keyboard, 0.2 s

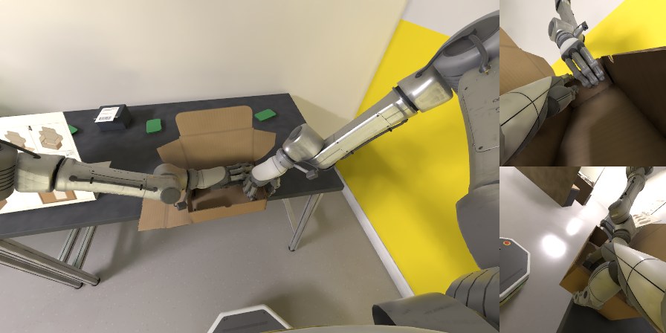R 40 555 368, -5 100 -1, -97 -5 -25, 34, tips 14 26 134, 25 76 135, 7 76 135, -11 76 131. L -57 589 412, 47 87 15, -83 49 -27, 42, tips 30 -105 101, 29 -155 104, 5 -171 103, -19 -156 105. Base. Camera 1451, 0 74 67, 100 0 0

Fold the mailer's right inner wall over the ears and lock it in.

L> r22 x27 middle 0 2 1
